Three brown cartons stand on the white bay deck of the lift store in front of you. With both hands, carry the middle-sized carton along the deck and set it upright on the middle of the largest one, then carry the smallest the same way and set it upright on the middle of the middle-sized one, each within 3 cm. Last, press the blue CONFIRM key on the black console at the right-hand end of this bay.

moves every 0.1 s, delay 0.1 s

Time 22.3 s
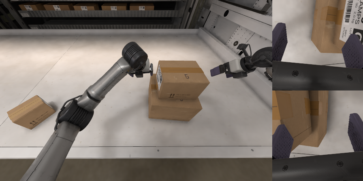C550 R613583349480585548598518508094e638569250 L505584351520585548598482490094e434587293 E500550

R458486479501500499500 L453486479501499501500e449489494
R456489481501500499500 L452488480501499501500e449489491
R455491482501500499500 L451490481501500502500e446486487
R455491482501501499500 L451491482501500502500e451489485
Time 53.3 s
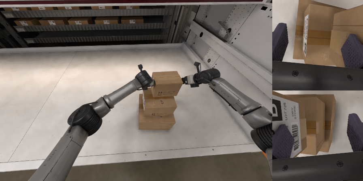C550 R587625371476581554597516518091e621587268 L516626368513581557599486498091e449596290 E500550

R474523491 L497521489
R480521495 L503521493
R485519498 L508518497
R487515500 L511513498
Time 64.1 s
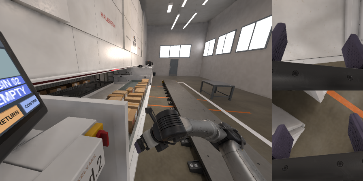C516 R513583334471583548586500551094e598578338 L367615196449583522540500592094e408590109 E451516

B524458500
B521464500
B518470500
B515476500
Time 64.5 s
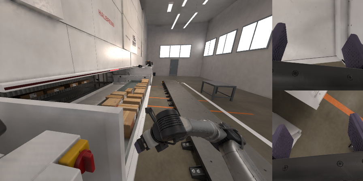C516 R513583334471583548586500551094e597578335 L367615196449583522540500592094e407590106 E451516

B511481500
B507487500
B504494500
hold
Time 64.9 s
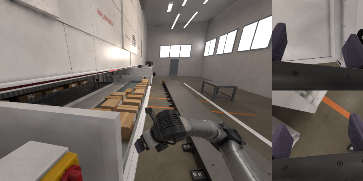C516 R513583334471583548586500551094e597578335 L367615196449583522540500592094e407590106 E451516

hold
hold
hold
hold
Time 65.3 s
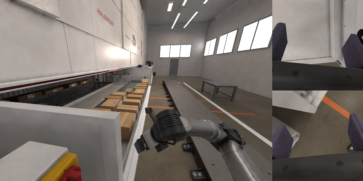C516 R513583333471583548586500551094e597578336 L367615195449583522540500592094e407590106 E451516

hold
hold
E503501
E521502
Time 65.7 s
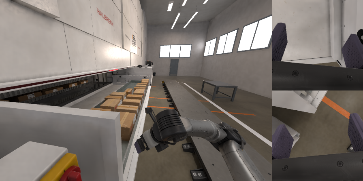C516 R513583333471583548586500551094e597578335 L367615196449583522540500592094e407590106 E451516

E551503
E586505
E617507
E636508
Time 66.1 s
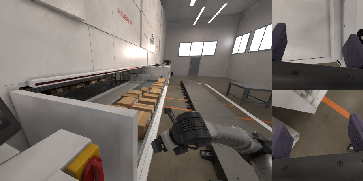C517 R537582328483583553595500531094e619577311 L364615226455583533559500580094e384589130 E464517

E643508
E635508
E614507
E581505
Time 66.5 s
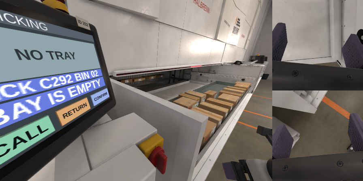C519 R587582291515583554596500474094e647576232 L386614301480583552594500534094e350589210 E498519

hold
hold
hold
hold
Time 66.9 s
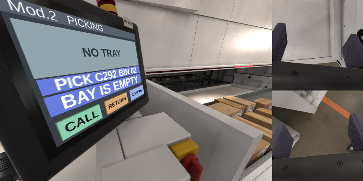C519 R599581271526583549589500454094e645576201 L405614323492583555599500514094e350588242 E510520

hold
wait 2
R494494502501497500495
R487488503502493500486
R480480505503489501500
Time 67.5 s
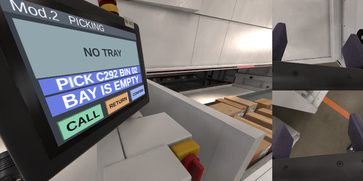C520 R597579271523582552591501458094e644575202 L405614324492583555599500513094e350588242 E510520

R475475507504486501475
R471472508505484501500
R469469509505482501476
R468469509505482501500
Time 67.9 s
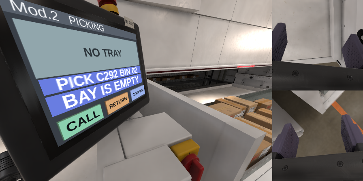C520 R587569274512579560597504476068e643573208 L405614324492583555599500513094e350588242 E510520

R468469508505482501483
R468469508505482502500
R468469508505482502487e489486521
R468469508506483501500
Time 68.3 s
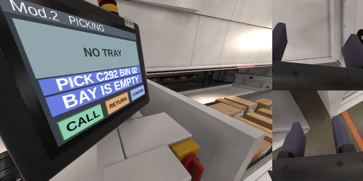C520 R573556278494575566600506502042e639568219 L405614324492583555599500513094e350588242 E510520

R468469507506483501487
R467469508505482502500
R467470508505482502487
R466471509505482501500
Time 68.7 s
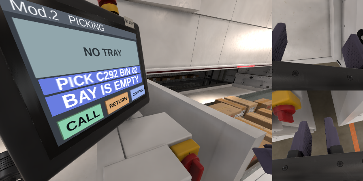C520 R560543281475570567596507528020e633562228 L405613324492583555599500513094e350588242 E510520

R465473510506482501491
R464475512506482501500
R463477513505482502495
R463479514505483502500
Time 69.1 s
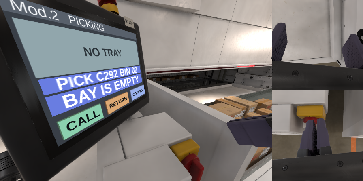C520 R543530286455564563583504555000e622556243 L405613324492583555599500513094e350588242 E510520

R462482516505483501500
R461485517506482501500
R461488518505483502500
R462492520504489501500
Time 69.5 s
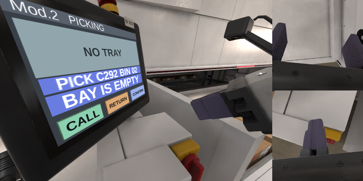C520 R529524292441559555569501573000e613555251 L405613324492583555599500513094e350588242 E510520

R464495521502495501500
R468498519
R475499517
R481500513500500500500
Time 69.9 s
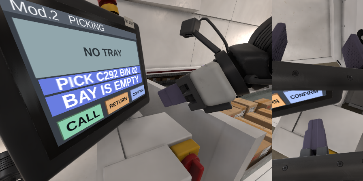C519 R515522301437558552563500578000e601553260 L405613324492583555599500513094e351588242 E510520

R488501509
R494501504
hold
R500500500
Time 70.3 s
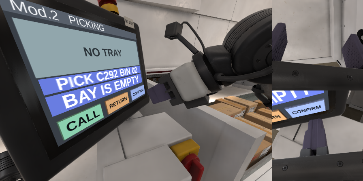C520 R510523304436558552563500578000e596552262 L405613324492583555599500513094e350588242 E510520

hold
R499500500
R498502501
R497503502
R496504502
R496504501
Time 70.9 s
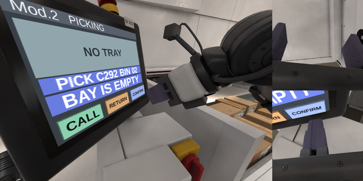C520 R509523305436558551563500578000e596552263 L405613324492583555599500513094e350588242 E510520

R496504501
R496503502
R495503502
R495503503
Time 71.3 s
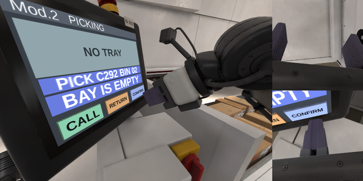C520 R508525305437558552563500578000e595553264 L405613324492583555599500513094e350588242 E510520

R496502503
R496501503
R495501503
R495501503
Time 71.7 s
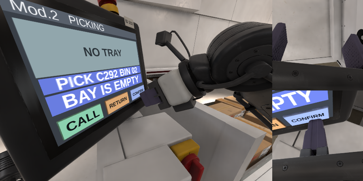C520 R506526306436558551563500578000e594553264 L405613324492583555599500513094e350588242 E510520

R500500500
hold
hold
hold
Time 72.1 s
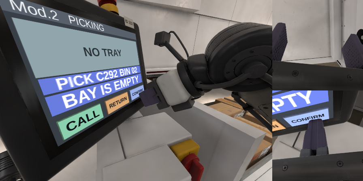C520 R506526307436558552563500578000e594553264 L405613324492583555599500513094e350588242 E510520

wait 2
R500500499
R506498495
R512497491
R510497493
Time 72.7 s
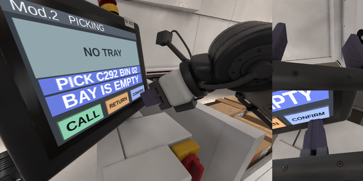C520 R508525305437558552563500578000e596553263 L405613324492583555599500513094e351588242 E510520

hold
hold
R500500500
R502500500500500500540
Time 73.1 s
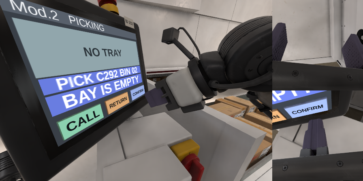C519 R509525304436558552563500578000e596553263 L405613324492583555599500513094e350588242 E510520

R511500496499500498540
R521501492498500497540
R532501488496500495540
R537502487495500494540
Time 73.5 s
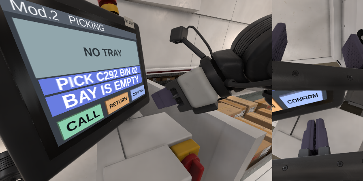C520 R515525302438560550563500578005e599553261 L405613324492583555599500513094e350588242 E510520

R538500486495500494540
R536501486495500494540
R531501488496500495540
R525501491497500496540
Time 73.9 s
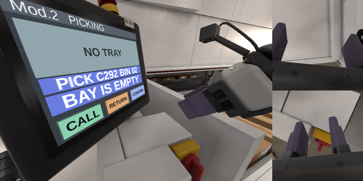C520 R532526295444569546563500577046e610553254 L405613324492583555599500513094e350588242 E510520

R519500493497500497540
R514500495498500498539
R507500497
R502500499500500499500
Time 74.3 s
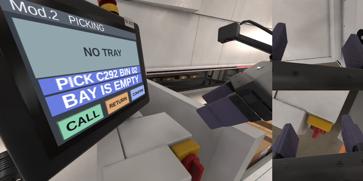C520 R538526293446572544563500578082e613553251 L405613324492583555599500513094e350588242 E510520

hold
hold
hold
hold
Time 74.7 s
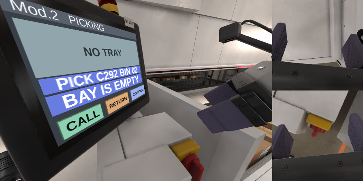C520 R538526293447573544563500578094e612553251 L405613324492583555599500513094e350588242 E510520

hold
hold
hold
hold
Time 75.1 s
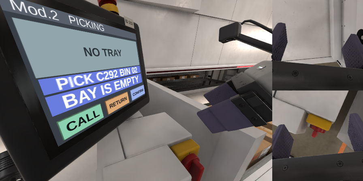C520 R538526293447573544563500578094e612553251 L405613324492583555599500513094e350588242 E510520

hold
hold
hold
hold
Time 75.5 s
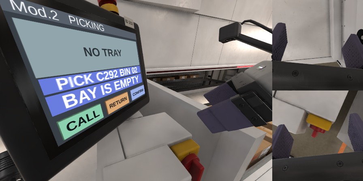C520 R538526293447573544563500578094e612553251 L405613324492583555599500513094e350588242 E510520

done
